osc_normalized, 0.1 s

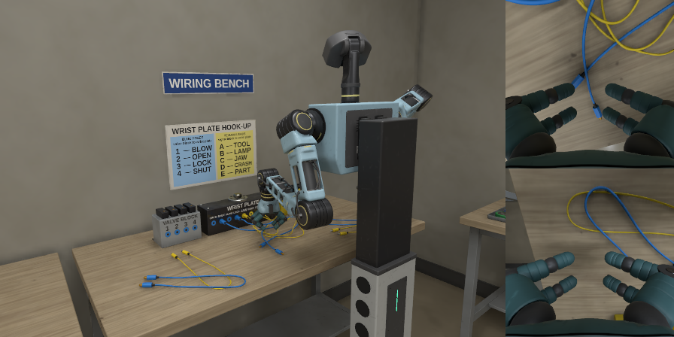R 242 -390 113, -8 0 -100, 0 100 1, 34, tips 19 -25 110, 19 25 109, -19 26 110, -19 -25 109. L 286 191 69, 8 -4 -100, -39 -92 1, 35, tips 19 25 110, 19 -25 110, -19 -25 109, -19 25 110. Base. Camera -766 962 574, 82 -55 -19, -56 -83 -3

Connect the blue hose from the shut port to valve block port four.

[-0.003, -0.002, 0.000, 0.000, 0.000, 0.000, 0.39, 0.000, 0.000, 0.000, 0.000, 0.000, 0.000, 0.000, 0.000, 0.000, 0.000, 0.000, 0.000, -0.072, 0.012, -0.079, 0.003, -0.001, 0.105, 0.38, 0.000, 0.000, 0.000, 0.000, 0.000, 0.000, 0.000, 0.000, 0.000, 0.000, 0.000, 0.000, 0.000, 0.000, 0.000]
